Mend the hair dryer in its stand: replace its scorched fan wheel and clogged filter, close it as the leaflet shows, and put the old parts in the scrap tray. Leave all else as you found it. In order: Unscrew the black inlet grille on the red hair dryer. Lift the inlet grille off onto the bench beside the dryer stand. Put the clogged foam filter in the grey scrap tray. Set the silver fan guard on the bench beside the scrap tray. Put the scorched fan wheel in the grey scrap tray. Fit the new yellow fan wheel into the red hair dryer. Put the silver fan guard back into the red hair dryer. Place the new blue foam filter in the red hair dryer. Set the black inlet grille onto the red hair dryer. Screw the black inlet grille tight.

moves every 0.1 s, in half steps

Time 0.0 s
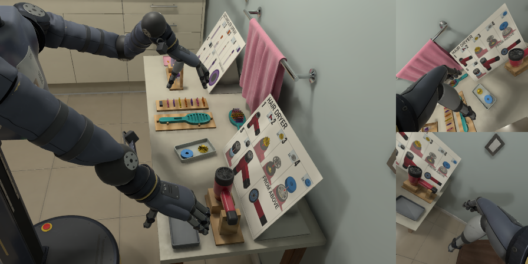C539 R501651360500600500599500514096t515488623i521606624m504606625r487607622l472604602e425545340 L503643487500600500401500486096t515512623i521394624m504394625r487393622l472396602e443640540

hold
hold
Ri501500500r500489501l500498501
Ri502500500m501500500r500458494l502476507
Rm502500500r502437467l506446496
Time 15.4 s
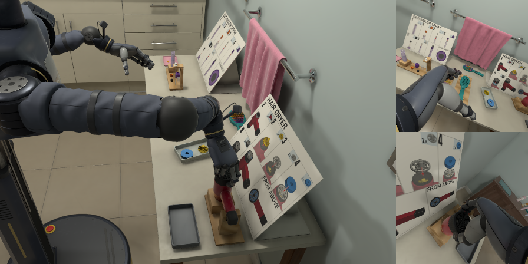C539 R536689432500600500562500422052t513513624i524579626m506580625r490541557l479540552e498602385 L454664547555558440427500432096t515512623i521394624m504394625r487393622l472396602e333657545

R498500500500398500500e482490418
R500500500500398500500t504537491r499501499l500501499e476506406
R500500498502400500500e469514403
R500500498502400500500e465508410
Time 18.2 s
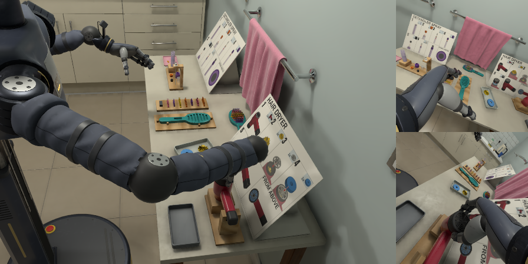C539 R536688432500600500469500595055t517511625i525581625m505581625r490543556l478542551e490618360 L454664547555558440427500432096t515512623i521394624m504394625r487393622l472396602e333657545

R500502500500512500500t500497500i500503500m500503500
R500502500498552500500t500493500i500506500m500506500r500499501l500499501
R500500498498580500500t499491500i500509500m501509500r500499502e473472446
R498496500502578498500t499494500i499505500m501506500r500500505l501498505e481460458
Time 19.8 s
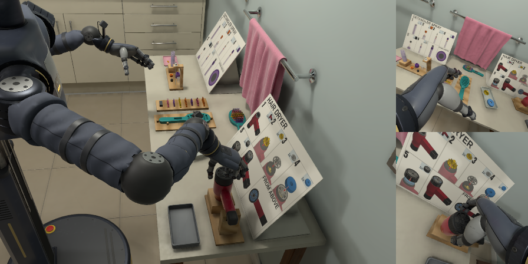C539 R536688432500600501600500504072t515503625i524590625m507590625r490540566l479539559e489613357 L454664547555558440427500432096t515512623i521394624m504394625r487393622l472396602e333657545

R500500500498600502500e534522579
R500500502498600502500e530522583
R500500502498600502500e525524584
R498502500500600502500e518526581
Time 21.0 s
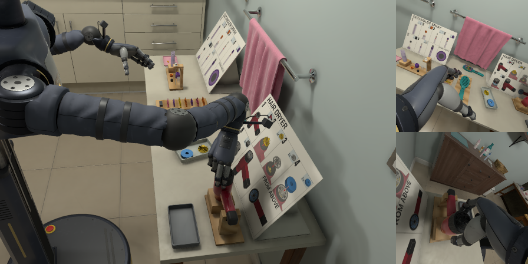C539 R536688432500600500468500405072t515503625i524590625m507590625r490540566l479539559e498617397 L454664547555558440427500432096t515512623i521394624m504394625r487393622l472396602e333657545

hold
R500500500500496500500t500504500i500495500m500495500
Re500490498
Rt500504500i500495500m500495500
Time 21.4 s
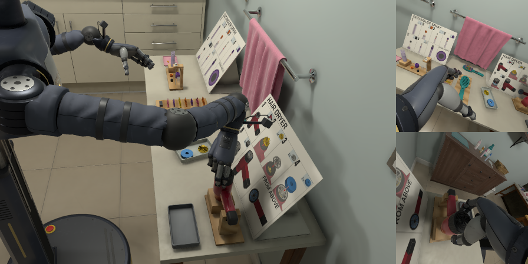C539 R536689432500600500469500405065t515506625i524586625m506586625r490540566l479539559e499617397 L454664547555558440427500432096t515512623i521394624m504394625r487393622l472396602e333657545

R500498500500502500500t500504500i500495500m500495500e501490504
R500500500500500500500t500504500i500495500m500495500e501492504
R500500500t500504500i500495500m500495500
R500500500500496500500t500504500i500501500m500500499
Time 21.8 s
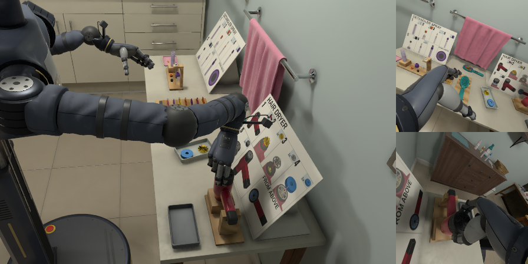C539 R536688432500600500469500405056t516510625i524581626m506581626r490540566l479539559e499615397 L454664547555558440427500432096t515512623i521394624m504394625r487393622l472396602e333657545

R500500500500494500500t500501500i500499500m500499500
R500500500500492500500t500513499i499493500m500493499r500500499l500501499
R500500498500490500500t501526496i499485498m500485497r500500497l501500498
R500500500500484500500t502536492i498481497m499482495l501500497
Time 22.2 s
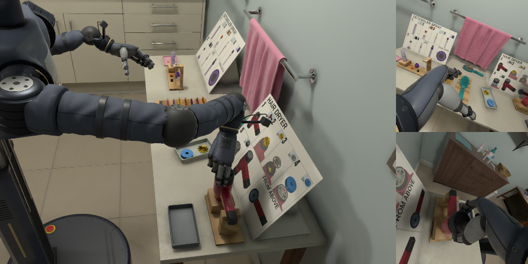C539 R536688432500600500475500403053t516512625i524580626m506580625r490540565l479539558e499615396 L454664547555558440427500432096t515512623i521394624m504394625r487393622l472396602e333657545

R500500500500472500500r500500497l501500497
R500500500500440500500t502537491i498480497m500481495r500500497
R500498500500410500500i499480496r500500497l500500498e500468455
R500498498500398500500r500500497l500500498e498462445
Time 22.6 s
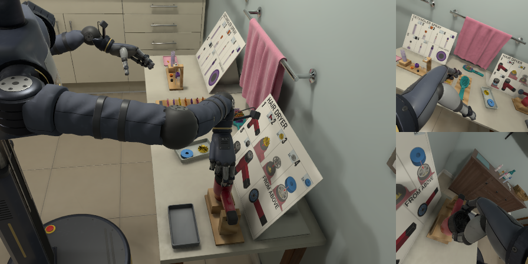C539 R536688432500600500518500402052t516512625i524580626m506579625r490540561l479539555e499611391 L454664547555558440427500432096t515512623i521394624m504394625r487393622l472396602e333657545

R500500498500396500500e493474436 Le500504500
R500500500500396500500t502537490r500501497l500501498
R500498500500398500500
R500498500500398500500e478476421
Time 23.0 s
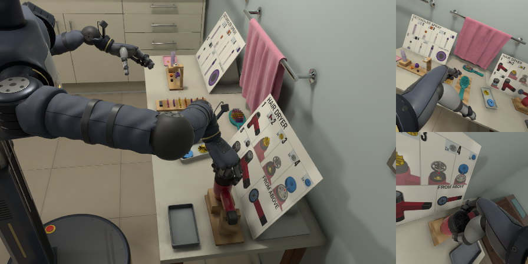C539 R536688432500600500583500444052t515512624i524579625m507579625r490541558l479540552e497606375 L454664547555558440427500432096t515512623i521394624m504394625r487393622l472396602e333658545

R500500500500396500500t503537490r500501498l500501499e474476420 Le498494498
R500498500500396500500e469480423
R500498500502396500500e468482431
R500500500502402500500r499502499l500501499e471480446
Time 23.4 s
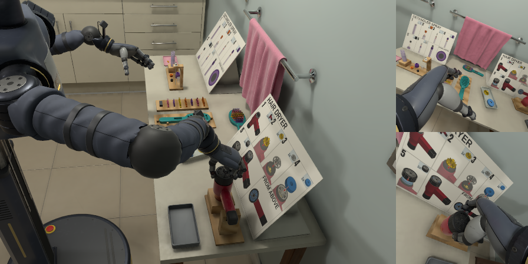C539 R536688432500600499598500520052t515512624i524579625m507579625r490542556l478541551e490601359 L454664547555558440427500432096t515512623i521394624m504394625r487393622l472396602e333657545

R498500500502408500500e481472470
R500500500502428500500
R500500498502456500500
R500500498500472502500
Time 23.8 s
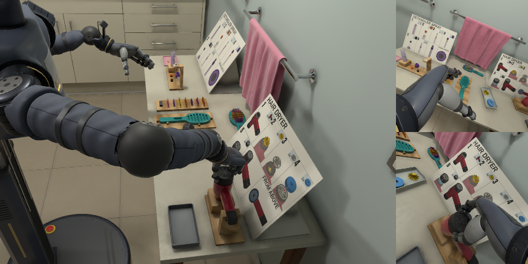C539 R536688432500600500573500568052t515512624i524579625m507579625r490543556l478542551e488595356 L454664547555558440427500432096t515512623i521394624m504394625r487393622l472396602e333657545

R500500500500474502500
R500500500500474502500e507466528
R500500498498474500500e505482517
R500500498498474500500
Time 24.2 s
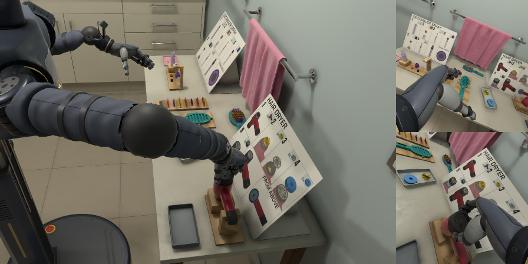C539 R536688432500600500561500580052t515512624i524579625m507579625r490543556l478542551e489589360 L454664547555558440427500432096t515512623i521394624m504394625r487393622l472396602e333657545

R500500500500472500500
R500500500500462500500
R500500498500452500500e488588463
R500500498500446500500e489582480
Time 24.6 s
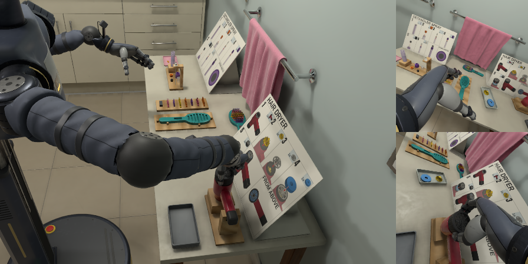C539 R536688432500600500539500592052t515512624i524579625m507579625r490543556l478542551e487603353 L454664546555558440427500432096t515512623i521394624m504394625r487393622l472396602e333657545

R500500498500442500500e498572500
R500500500500426500500e506566521
R500500500500414500500t504537491m499482495
R500498500500440500500
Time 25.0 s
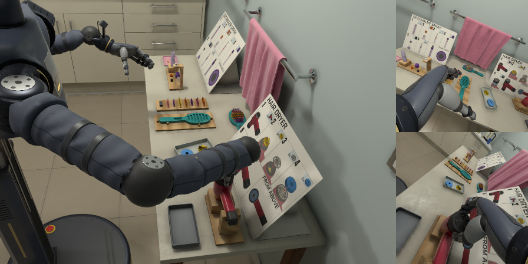C539 R536688432500600500481500598052t515512624i524579625m506579625r490543556l478542551e489617358 L454664547555558440427500432096t515512623i521394624m504394625r487393622l472396602e333657545

R500498500500476500500
hold
hold
R500500500500498500500t502530494i498484498m500486497
